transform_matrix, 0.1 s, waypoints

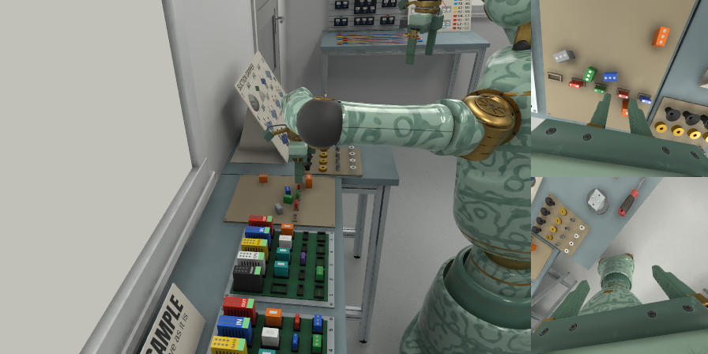R 393 -123 304, 0 0 -100, 0 -100 0, 110. L 495 308 51, 0 1 -100, 60 -80 -1, 31. Base. Camera -103 1000 621, 62 -58 -53, -71 -70 -6
right matrix: 1.000 0.000 -0.001 0.393 0.000 -1.000 0.000 -0.123 -0.001 0.000 -1.000 0.304; gripper: 0.110
left matrix: 0.802 0.597 -0.004 0.495 0.597 -0.802 0.008 0.308 0.002 -0.009 -1.000 0.051; gripper: 0.031
base: 0.000 0.000 0.000

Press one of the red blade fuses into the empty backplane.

left matrix: 0.796 0.605 0.005 0.500 0.605 -0.796 0.002 0.306 0.005 0.001 -1.000 0.050
base: 0.000 0.000 -0.001
